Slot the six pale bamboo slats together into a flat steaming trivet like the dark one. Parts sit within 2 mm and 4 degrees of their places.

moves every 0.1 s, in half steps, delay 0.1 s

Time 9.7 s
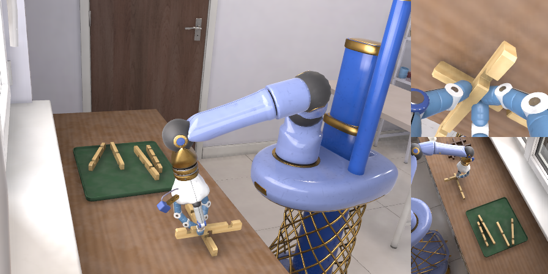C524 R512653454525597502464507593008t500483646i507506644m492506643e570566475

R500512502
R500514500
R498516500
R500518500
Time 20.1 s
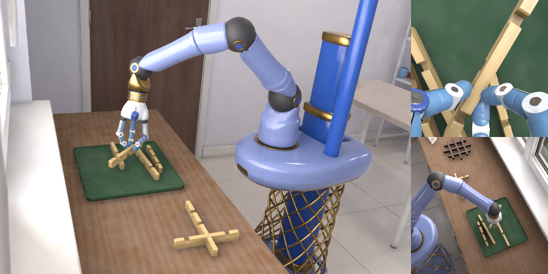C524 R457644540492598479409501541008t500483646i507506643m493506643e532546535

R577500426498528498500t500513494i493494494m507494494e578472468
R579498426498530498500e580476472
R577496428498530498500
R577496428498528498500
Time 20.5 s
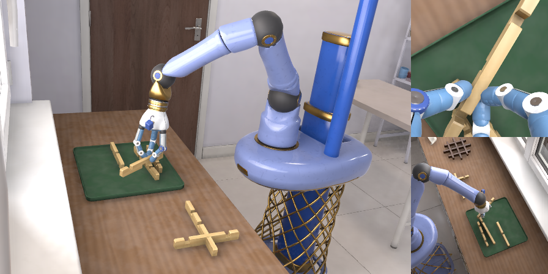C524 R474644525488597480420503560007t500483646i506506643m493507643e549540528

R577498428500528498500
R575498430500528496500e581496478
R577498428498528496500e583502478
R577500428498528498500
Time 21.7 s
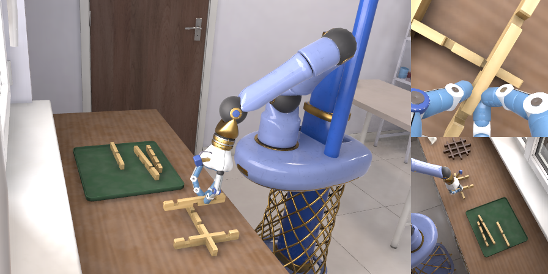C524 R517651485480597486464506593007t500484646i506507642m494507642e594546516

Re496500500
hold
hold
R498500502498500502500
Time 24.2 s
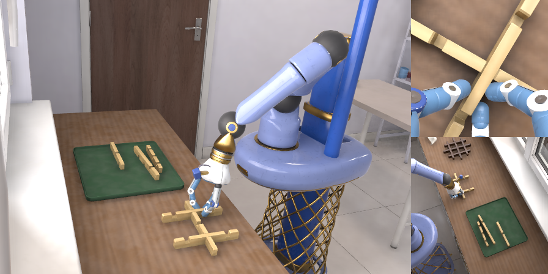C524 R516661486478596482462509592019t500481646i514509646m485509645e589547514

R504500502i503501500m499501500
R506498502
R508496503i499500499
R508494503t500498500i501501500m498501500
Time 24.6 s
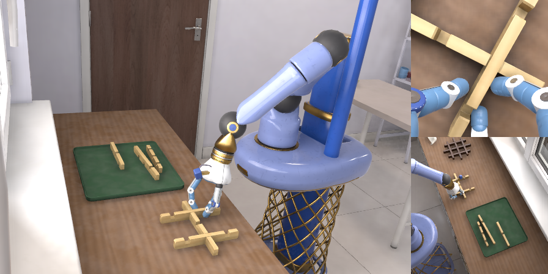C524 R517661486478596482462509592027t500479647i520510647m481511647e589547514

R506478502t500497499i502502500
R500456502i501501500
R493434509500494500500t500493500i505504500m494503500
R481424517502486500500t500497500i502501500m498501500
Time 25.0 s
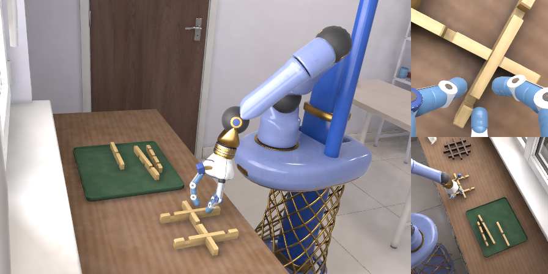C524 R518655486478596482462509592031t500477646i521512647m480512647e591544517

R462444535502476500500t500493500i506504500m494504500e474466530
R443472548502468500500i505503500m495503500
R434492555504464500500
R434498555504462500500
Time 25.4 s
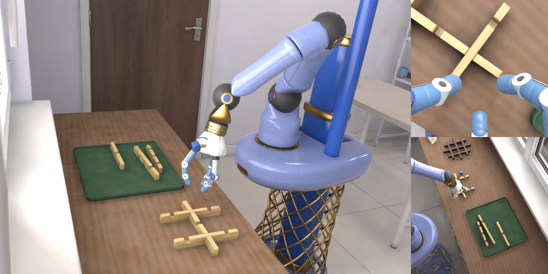C524 R510644493481596479447508584044t500470646i525515647m475515647e585536524

R436502555502462500500
R436504555502462500500
R434504555504462502500
R434502555504462502500e432514503
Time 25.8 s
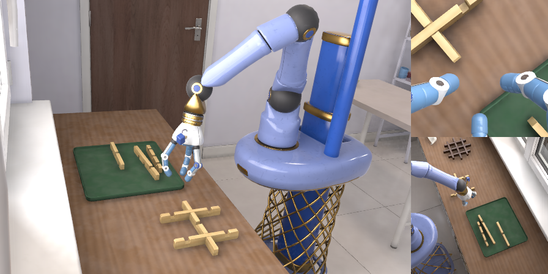C524 R496644505488596477425507566048t500468646i528516647m472516647e568534528

R434500557502462502500e432518505
R436500557502462502500
R438500555502462502500
R438500551502462502500
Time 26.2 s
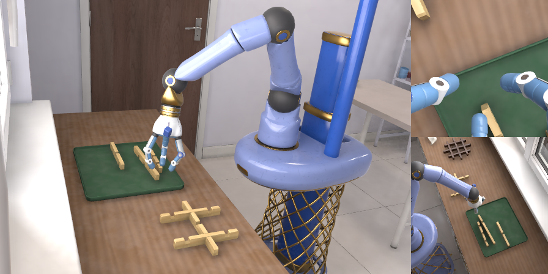C524 R482644518494597476409504541048t500468646i528516647m472516647e553538529

R436498553502462502500
R438496555502462502500
R438496555502462502500e437530519
R434496555502462502500
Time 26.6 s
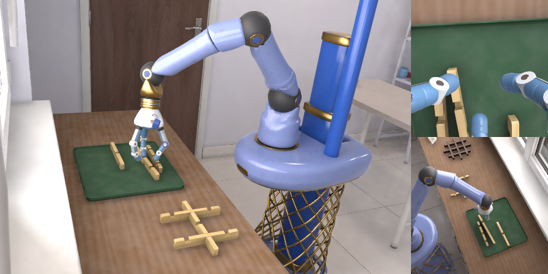C524 R468644530500597477401503513048t500468646i528516647m472516647e538542534

R436498553502464502500
R438498555500464504500
R440500555500464504500
R440504555500464504500
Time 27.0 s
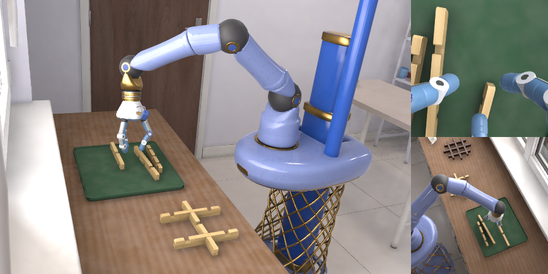C524 R454644542505598479401502484048t500468646i528516647m472516647e524550540

R449520546500470504500
R460534535500478502500e459546521
R479538518500488502500
R494536504
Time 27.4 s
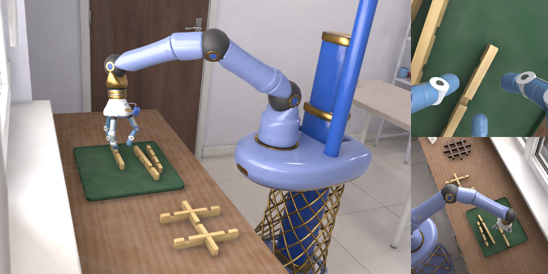C524 R444647551508598481407501463048t500468646i528516647m472516647e513560547

R500520500
hold
hold
hold
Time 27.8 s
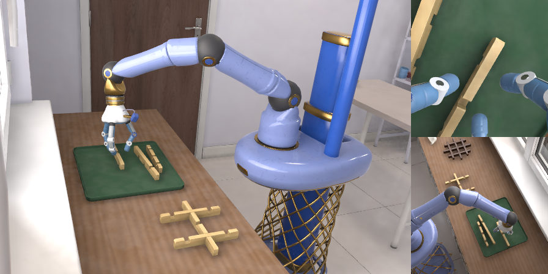C524 R442653553508598481408500460048t500468646i528516647m472516647e511562548

R502514498
R502530498t500502500i497498500m503499500
R502532498t500508500i493496500m508496500
R500528500t500511500i489494500m511494500
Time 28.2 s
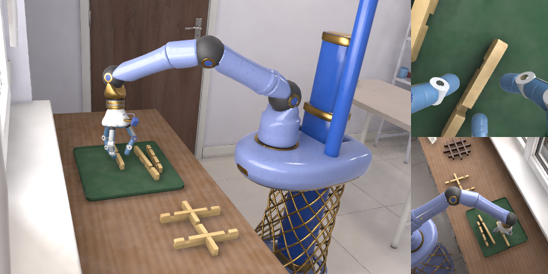C524 R443657552508598481408500460046t500469646i527515647m473516647e510564547

R500516500t500511500i489494500m511494500
Rt500512500i489494500m511493500
Rt500503499i496498498m504497498
Rt500507497i491494495m509494495
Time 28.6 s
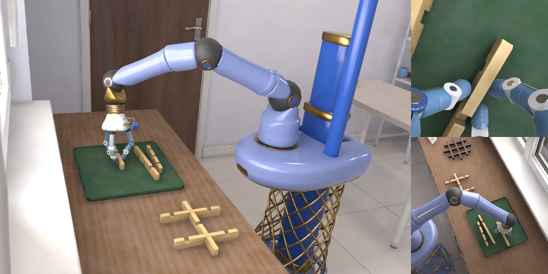C524 R443660552508598481408500460018t500483647i515509647m485509647e510565547

Rt500511495i487492492m513492492
R500496500t500513494i487491493m514491492
R500476500i490492494
R502452498i492492495
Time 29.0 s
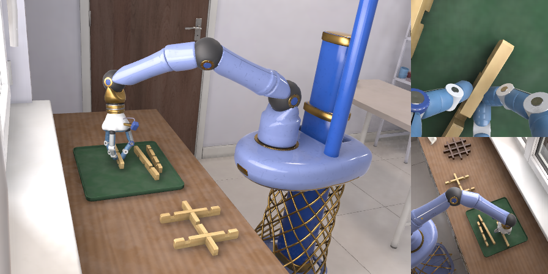C524 R443659552508598481408500460008t500484646i507507643m494507643e510565547

R511438487500502500500
R520438474500504500500e533462482
R526456470500506500500
R526478472
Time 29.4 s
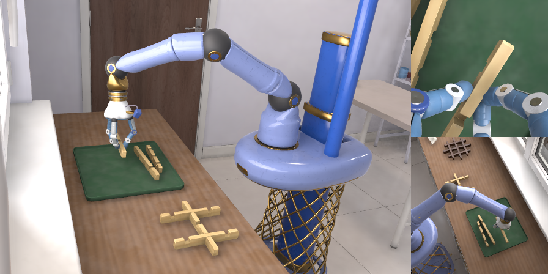C524 R446646548507598481408499462007t500484646i506507643m494507643e515558546

R517492485500502498500
R506498494
hold
hold
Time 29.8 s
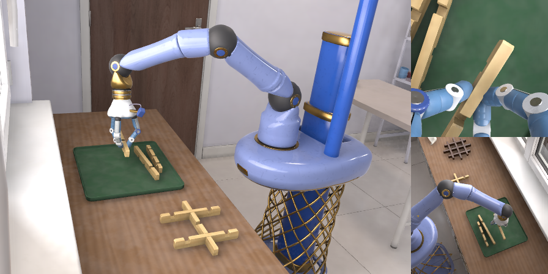C524 R448645545507598481407500464007t500484646i506507643m494507643e518554543

R517500487
R536500467
R552498450502500500500
R564496439502500498500
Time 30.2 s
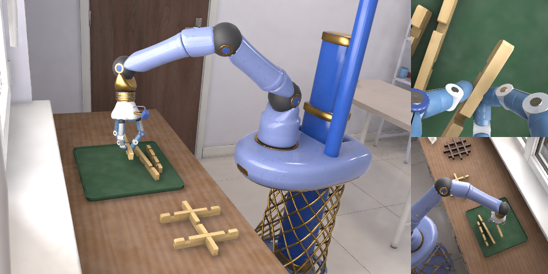C524 R454645541507598481407500464007t500484646i506507643m494507643e521552541

R571496431502498498500e557472462
R573498428502498498500e559476464
R573500428e558476470
R575500430502498496500e556478476
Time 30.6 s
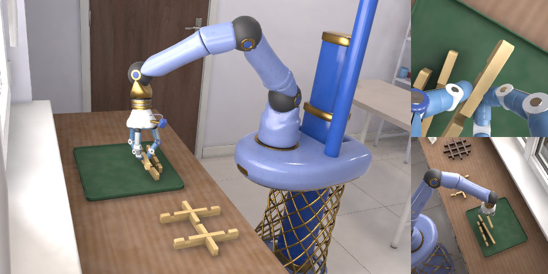C524 R469645525508598482407501463007t500484646i506507643m494507643e534546534

R575498430e555480478
R573498428e555484480
R571496429502500498500
R571496429502498496500
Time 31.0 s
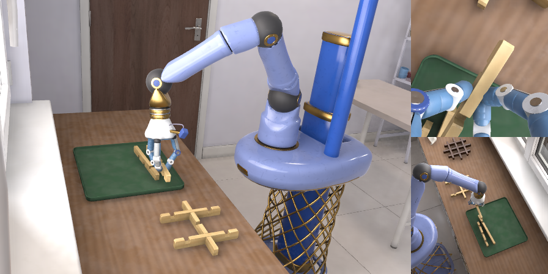C524 R486644510509598483407502462007t500484646i506507643m494507643e547541529

R573498428
R573500428
R575500426502500498500e551498482
R573500426e549502478
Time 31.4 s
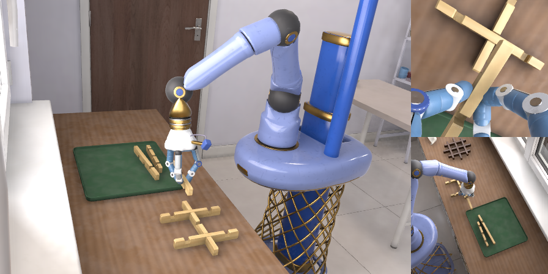C524 R502644494511598484408504462007t500484646i506507643m494507643e558538526

R573498428502498498500e545502483
R573496430e541502487
R573500430500498498500e539506485
R569506433e535512481
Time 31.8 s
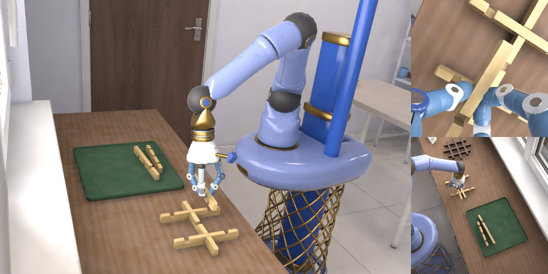C524 R518644478512598486408506461007t500484646i506507643m494507643e568539522

R554522448500500498500
R536536467500500498500
R515538483
R504532494
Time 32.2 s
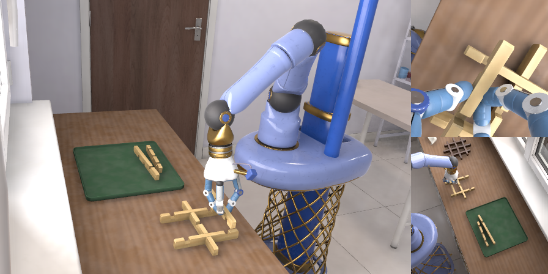C524 R528650468513598486408507461007t500484646i506507643m494507643e574542518

R500518498
hold
hold
hold
hold
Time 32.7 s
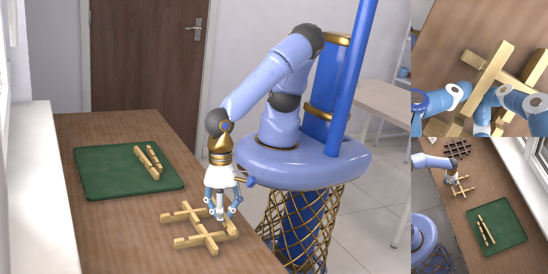C524 R528653467513598486408507461007t500484646i506507643m494507643e573544516

R498500500502498500500
R498504500502496500500
R496506500502496500500
R498506500502496500500
R500508500
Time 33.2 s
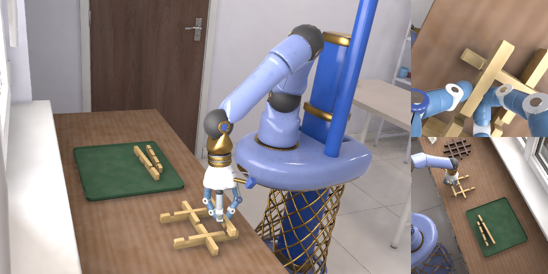C524 R528654467514598487409507459007t500484646i506507643m494507643e572545515

R500512500
R500516502
R500518502
R500518500
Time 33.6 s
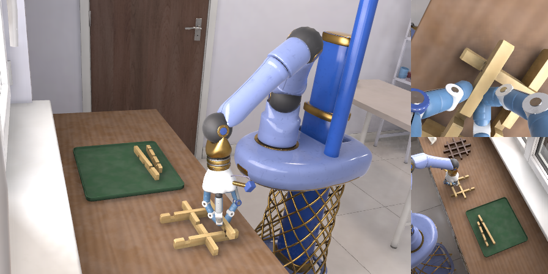C524 R528657468514598488410508458007t500484646i506507643m494507643e572547514

R500518500
hold
hold
hold
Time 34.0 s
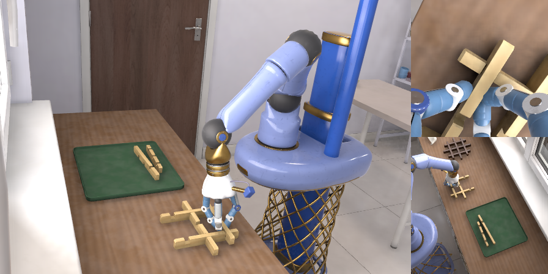C524 R528660468514598488410508458007t500484646i506507643m494507643e571548512

R500508500
R500514500t500509496i495493496m505494496
Rt500503499i498498499m502498499
Rt500499500i501501500m500501500
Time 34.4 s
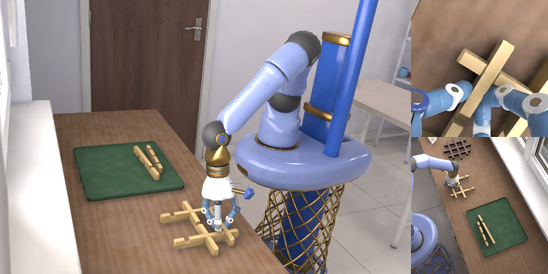C524 R528661468514598488410508458007t500483646i506506643m494506643e570549512

Ri502501500m499501500
Rt500499499i502502500m498501500
R502504500t500499500i503501501m498501500
Rt500499500i503502501
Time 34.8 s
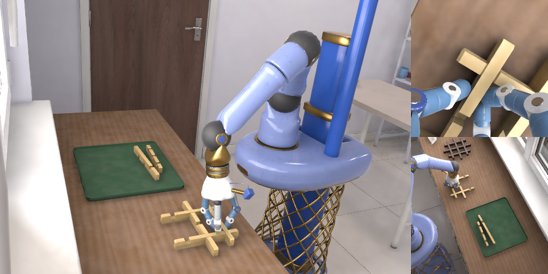C524 R528662468514598487410507458011t500481646i506507642m491508643e570549512

Rt500499500
Ri504502502
R500502502t500501500
R498500504t500501500i505503502
R497500508i505503502
R497494508t500499500i505503502m499501500
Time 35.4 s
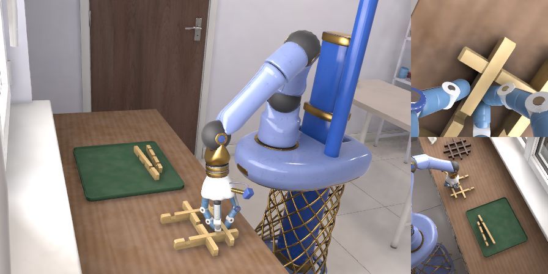C524 R528662468514598488410507458013t500481646i508508643m491508643e570548512

R496480506t500497500i510504502m494502501
R498462504i507502502m492503502e513484511
R496440504m492502502e518474521
R491426513502498502500t500499500i502500501m494502502e514468529
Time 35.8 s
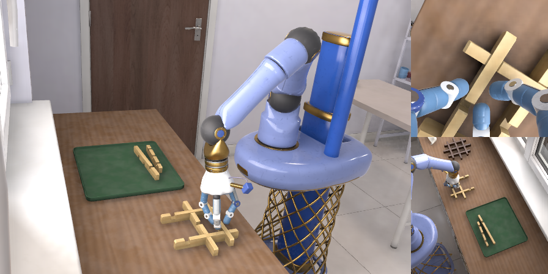C524 R527657470514598488410508458023t500478646i517511645m486510644e571546514

R473440536504498504500e504470528
R454460558508498505500i501500500
R443480570510498505500
R436494577511498507500i501500500
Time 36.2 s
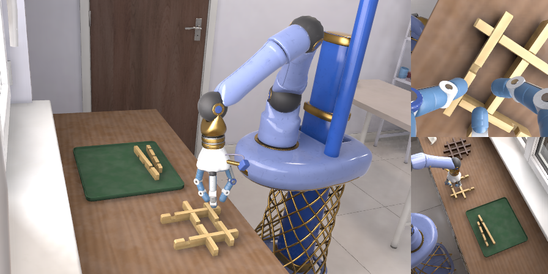C524 R521644477511599491410506457029t500478646i519511646m481512646e572540520

R436500579511498507500
R436500581511498507500e478502504
R438500581511498507500
R440500581511498509500
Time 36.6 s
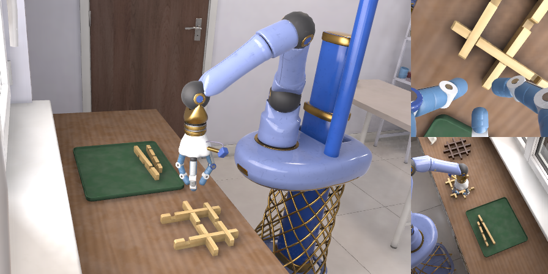C524 R507644495507600498410505456029t500478646i519511646m481512646e566538522

R438502581511498509500
R438502581511498507500
R438500577511498507500
R440498577511498509500e472512498
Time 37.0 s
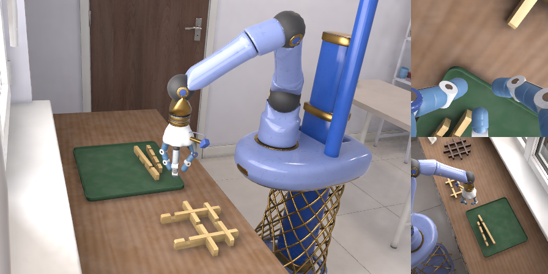C524 R493644513501600505411503455029t500478646i520511646m481512646e560539524

R441498577511498509500
R441500577511500509500
R441502577511500507500
R445508572511498507500
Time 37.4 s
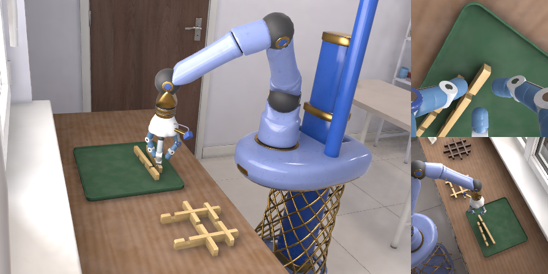C524 R480644530495599512411501454029t500478646i520511646m481512646e553541525

R454522556509498507500
R469534538
R486536521502500504500
R496530506e491518489
